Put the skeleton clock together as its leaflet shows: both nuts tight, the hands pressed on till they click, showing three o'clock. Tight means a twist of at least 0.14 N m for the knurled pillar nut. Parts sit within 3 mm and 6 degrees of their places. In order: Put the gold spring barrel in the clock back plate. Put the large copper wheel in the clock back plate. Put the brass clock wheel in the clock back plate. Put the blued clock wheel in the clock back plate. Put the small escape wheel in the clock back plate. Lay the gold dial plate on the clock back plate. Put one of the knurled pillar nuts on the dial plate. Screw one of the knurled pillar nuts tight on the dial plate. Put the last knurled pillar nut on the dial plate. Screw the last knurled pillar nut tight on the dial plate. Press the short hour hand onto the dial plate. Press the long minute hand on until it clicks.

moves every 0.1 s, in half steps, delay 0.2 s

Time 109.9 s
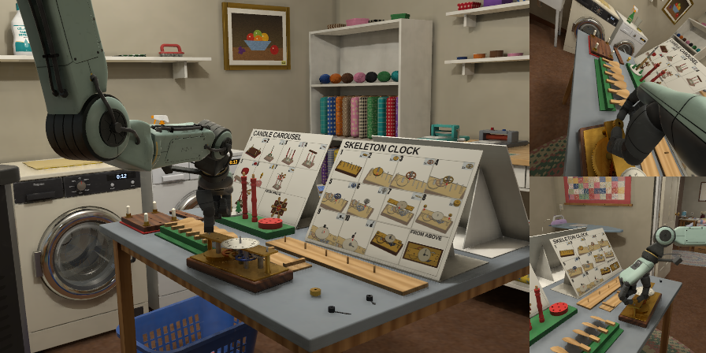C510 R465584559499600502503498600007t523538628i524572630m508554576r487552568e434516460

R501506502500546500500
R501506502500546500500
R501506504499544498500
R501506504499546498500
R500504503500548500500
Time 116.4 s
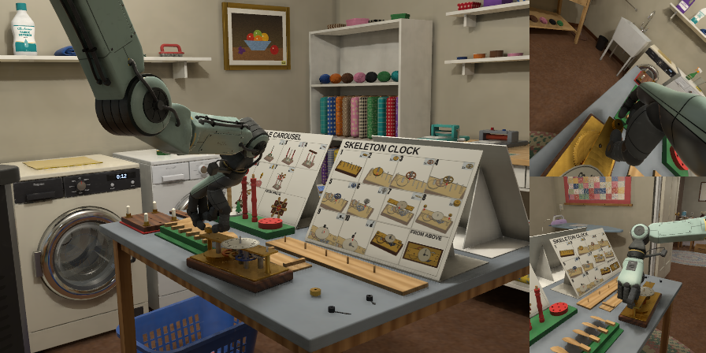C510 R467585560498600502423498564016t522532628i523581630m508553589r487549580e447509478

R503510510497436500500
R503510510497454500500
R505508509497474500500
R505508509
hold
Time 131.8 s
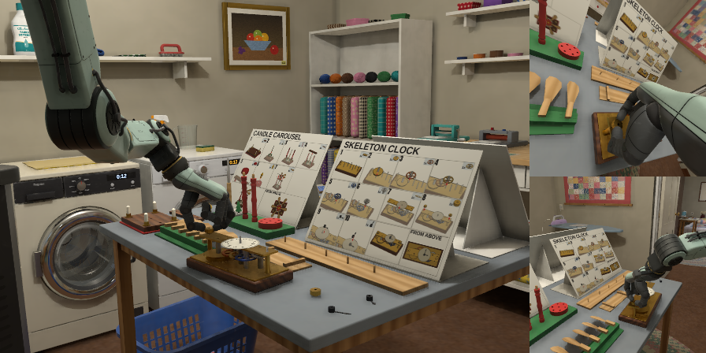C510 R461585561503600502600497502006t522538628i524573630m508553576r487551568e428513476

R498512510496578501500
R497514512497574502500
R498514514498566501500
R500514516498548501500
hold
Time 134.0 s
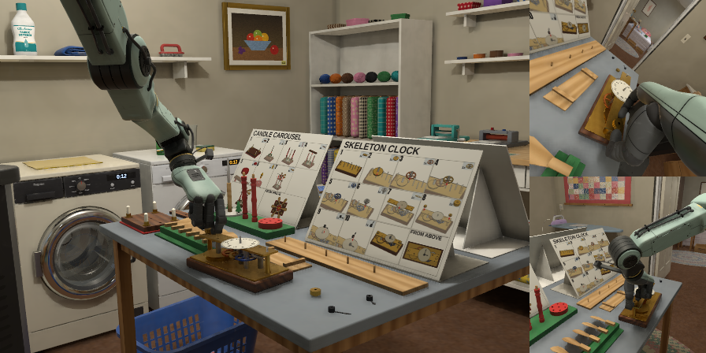C510 R462585564502600499558498418016t522532628i523581630m508552583r487550572e434490513

R502508503497442500500r500499505
R503506500500428500500
R503506500502424499500
R504506502502422499500
R504506505502418499500
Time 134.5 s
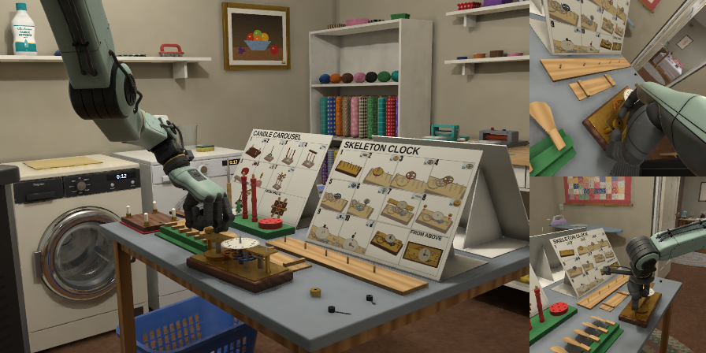C510 R461585563502600499589498455016t522532628i523581630m507553589r487549579e430503497

R504506505502418499500
R504506502502424499500
R504504502503430500500
R502504503501434502500
R502506506503442500500
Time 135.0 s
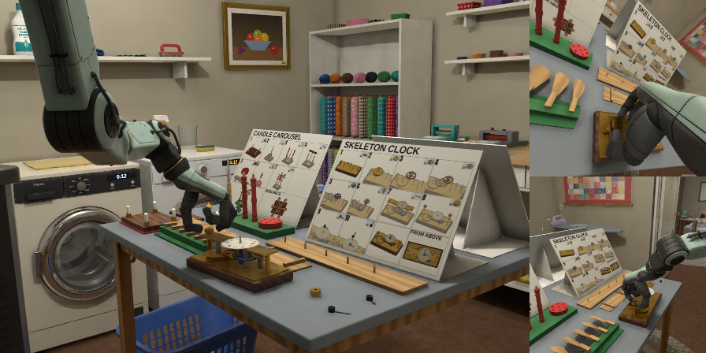C510 R461585560502600500596498528016t522532628i523581630m507553589r487549579e428514471

R502506506503448500500
R502506503501450502500
R502506503501452502500
R502506503501452502500
R502506506501452502500
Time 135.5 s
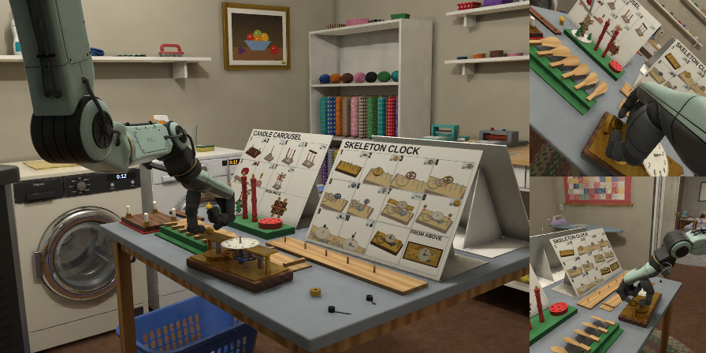C510 R462585559501600501568498573016t522532628i523581630m507553589r487549579e429517458

R502504506500454500500
R504504505500456500500
R504506505501454502500
R501506504501454502500
R501504504501454502500
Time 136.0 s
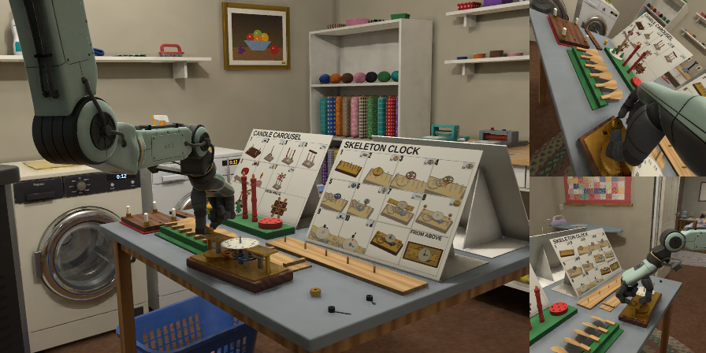C510 R464585559501600502529498596016t522532628i523581630m507553589r487549579e430517457

R501506504500452500500
R504506505498450501500
R504506505498446501500
R501506504498442501500
R501506504498440501500
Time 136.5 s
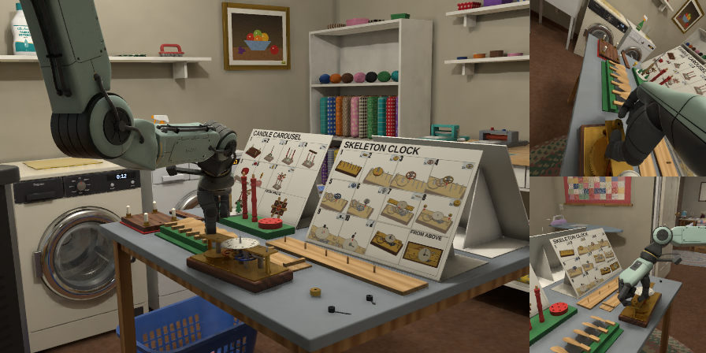C510 R465585559499600502482498598016t522532628i523581630m507553589r487549579e435516462

R504506505498434501500
R502506506498424501500
R502506506498422501500
R503508507498424501500
R503510507498424501500
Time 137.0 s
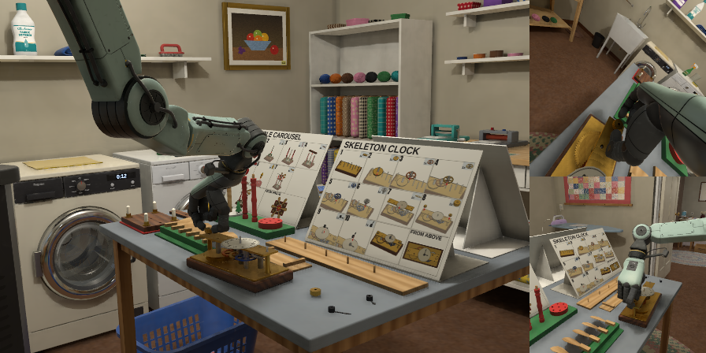C510 R467585560499600502426498567016t522532628i523581630m507553589r487549579e446510477

R503510510497432500500
R503510510497448500500
R503508510497466500500
R505508509497486500500
hold
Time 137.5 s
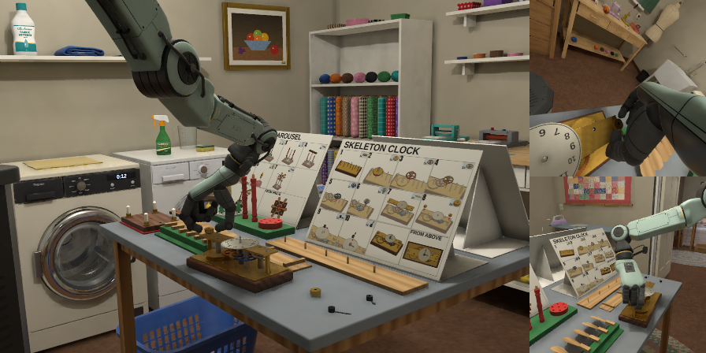C510 R467585562498600501401498513016t522532628i523581630m507553589r487549579e458495499

hold
R506512511500500500500
hold
Rt500503500i500497500
Rt501505500i501495500
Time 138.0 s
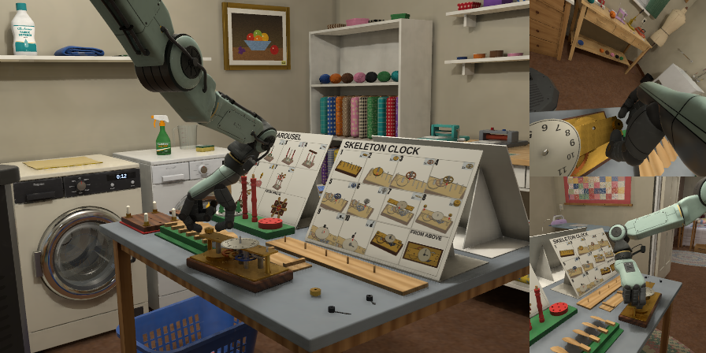C510 R467585562498600500400498509016t522532628i523581630m507553589r487549579e459492502

hold
Rt500503500i500495500
Rt500498500i500495500
Rt500496500i501495500
Rt500499499i500499499
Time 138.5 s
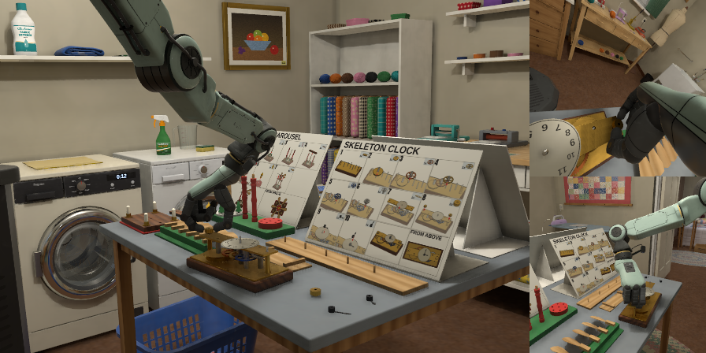C510 R467585562498600500400498509009t522536629i524575631m507553589r487549579e459492502

Rt500503499i500497498m500500498r500500498
R507512512t501507498i501494497m501500496r500500496
Ri501494497
Rt500506498i501493497m500500496r500500496
Rt500506498m500500496r500500497
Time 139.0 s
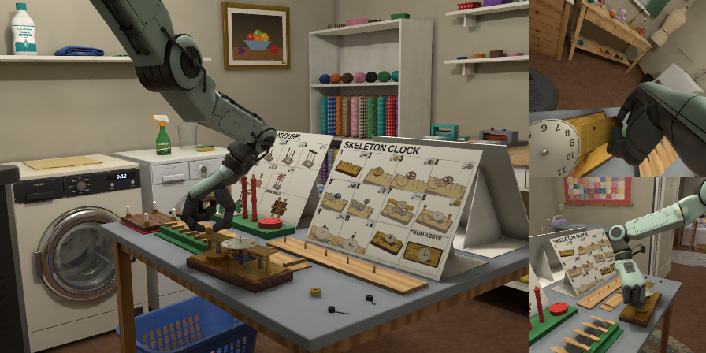C510 R467585562498600500400498509007t523537628i524573630m508553586r487549577e459492502

Rt500506498i501492497m500500496r500500497
Ri501493497m500500496r500501497
R506510511498506501500t500502499i501495498m500500496r500501497
R506510511498518501500t500503499r500501497
R505510509500536500500t500501500i500496499m500500497r500501497
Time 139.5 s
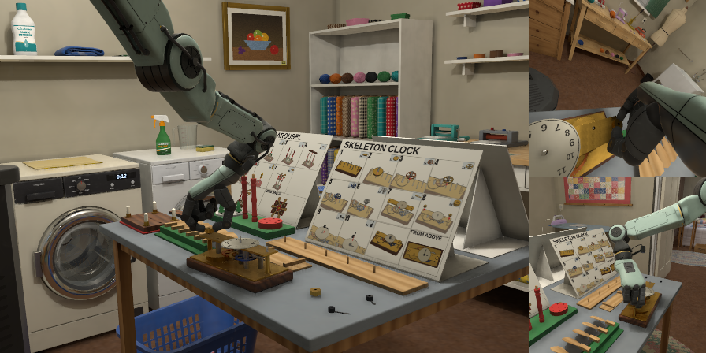C510 R467585562498600500400498510006t522538628i524573631m508553580r487549572e459492503

R505508506500556500500t501502499i501496498m500501498
R505506503501570502500t500503499i501495498m500501498r500501498
R504506502501576502500t500504498i501494497
R504508502500578500500t500505498i501493497
R504508502502580499500t501506498i501492496
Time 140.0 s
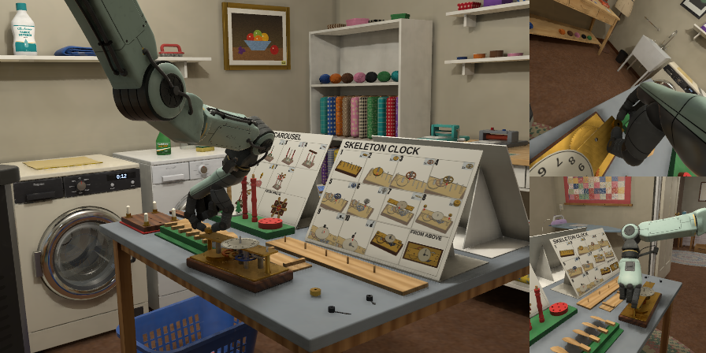C510 R467585561498600500416498555007t522537628i524573631m508554576r487551568e453504488

R504506502502574499500
R503506500503566500500
R503508500502562499500
R503508500502558499500t501508497i502491496
R503508500502552499500
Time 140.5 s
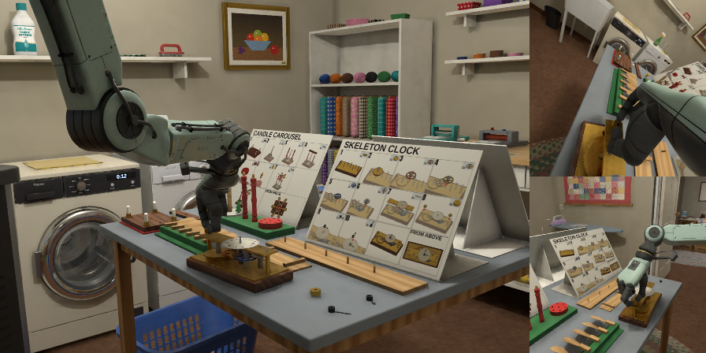C510 R465585559499600502471498596007t522537628i524572631m508554576r487551568e439514467

R501508502500548500500
R500508500500546500500
R500510500500546500500
R500510500500546500500
R500510500499546498500
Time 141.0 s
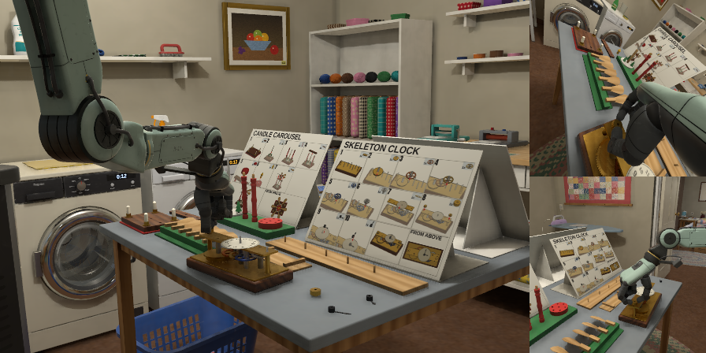C510 R464585559499600502520498598007t522537628i525572631m508554576r487551568e432517458

R498510501499544498500
R498510501499544498500
R498510501500546500500
R498510501500550500500
R498508501499550498500
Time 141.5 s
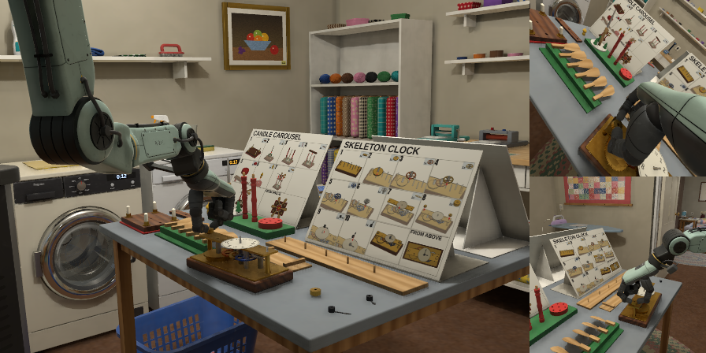C510 R463585559501600502560498580007t522537628i525572631m508554576r487551568e429517457

R498508501499550498500
R498510501497554500500
R497510502497560500500
R497510502497566500500
R497510502497570500500
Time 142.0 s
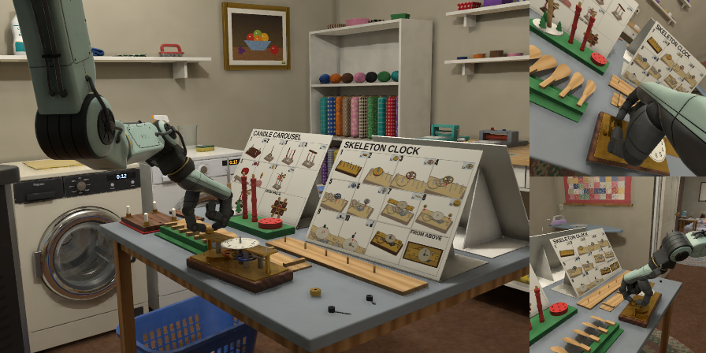C510 R462585560502600502591497541007t522538628i525572631m508554576r487551568e428516463

R497512505497576500500
R497512505498580501500
R495512507498580501500t503507498
R496514508496580501500
R496516511496576501500
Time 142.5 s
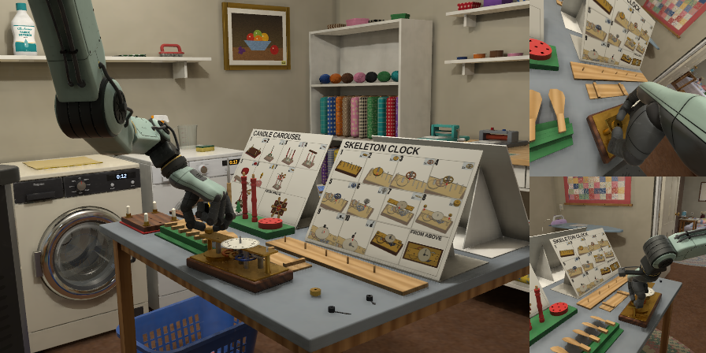C510 R461585562503600502596498471007t522538628i525573631m508554576r487551568e428510483

R497516515498568501500
R498518517498560501500
R500518516497536502500
hold
hold
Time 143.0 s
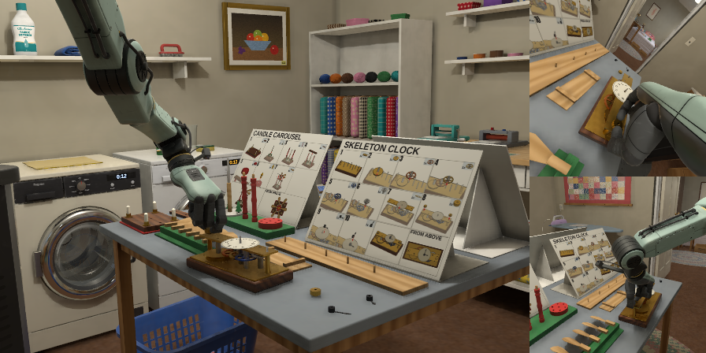C510 R462585564503600500559498419007t522538627i524573631m508554576r487551568e433493510

Rt502505499i501493497
Rt500502500i500497499
Rt499500500i500501500
Rt500499500
Rt500498500i500501500
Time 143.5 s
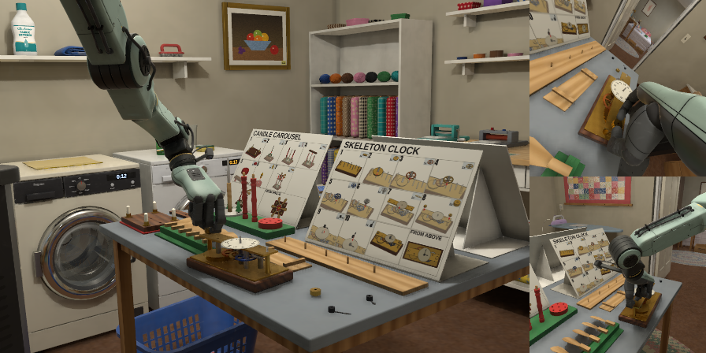C510 R462585564502600499558498418007t523538627i524574631m508554576r487551568e434490513

R500514513500500500500t500498500
Rt500496501i500502500
Rt500495501i499506500m500499504r500499503
R503512513t500497501i499506499m500500507r500499506
Rm500500507r500499506
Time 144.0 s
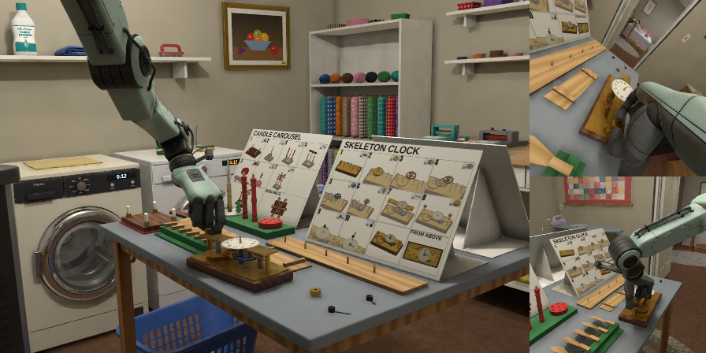C510 R462585564502600499558498418012t522535628i524577631m508554576r487551568e434490513

R503512513498496501500i499500500m500500507r500499507
R503510510498474501500i500499500m500499506r500499506
R502508506499450498500m500499505r500499505
R503506500499434498500
R503504500500426500500m500500502
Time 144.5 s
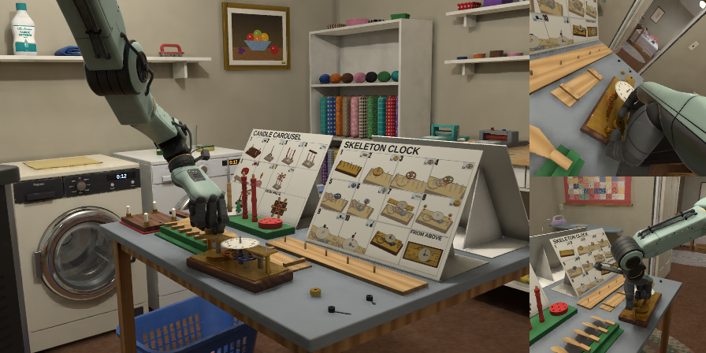C510 R462586565502600499569498427015t522533628i523581630m508553587r487549578e433493510

R503506500500422500500
R504506502502418499500t500499500
R505506503502418499500
R504506502502422499500
R504506502503428500500
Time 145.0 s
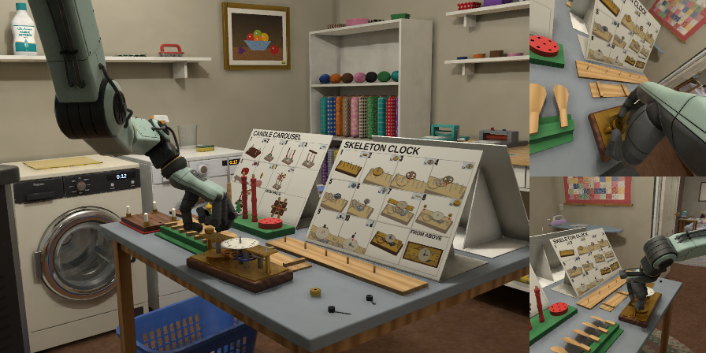C510 R461585562502600499600498492015t522532628i523581630m508552590r487549579e428510483

R504506502503432500500
R504504505502438499500
R502504506502446499500
R502504506501450502500
R502506503501450502500
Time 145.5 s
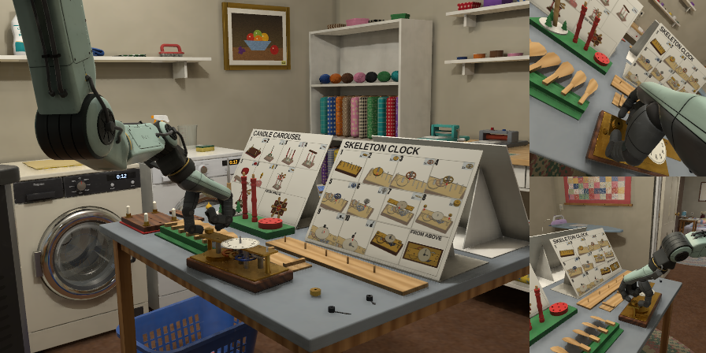C510 R462585560502600501584498554016t522532628i523581630m508553590r487549579e428516463

R502506503501450502500
R502506503501454502500
R501504504501456502500
R501504504501454502500
R504504505500454500500
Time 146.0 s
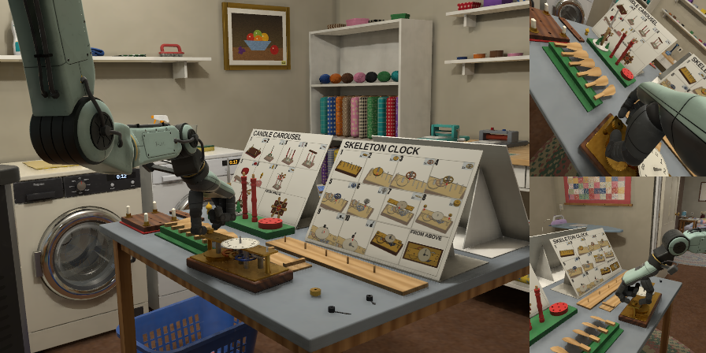C510 R463585559501600501550498586016t522532628i523581630m508553590r487549579e429517457

R504504505500454500500
R504506505501454502500
R502506503501454502500
R501506504500454500500
R501506504498450501500
